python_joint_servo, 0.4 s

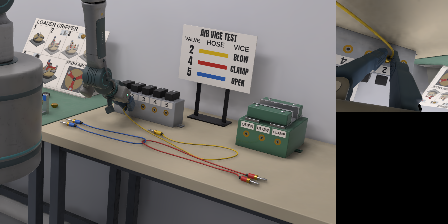R joints -11 75 96 0 -45 0, 718 130 46, 80 15 -59, -18 98 0, 12. Torso joints 415. Camera -695 -1135 607, 76 58 -29, 62 -78 9
arm.servo_j([-0.187, 1.314, 1.674, 0.002, -0.791, 0.002])
arm.gripper.move(0.012)
torso.move(0.415)

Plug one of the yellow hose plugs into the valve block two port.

arm.servo_j([-0.189, 1.316, 1.680, -0.002, -0.818, 0.002])
arm.gripper.move(0.000)
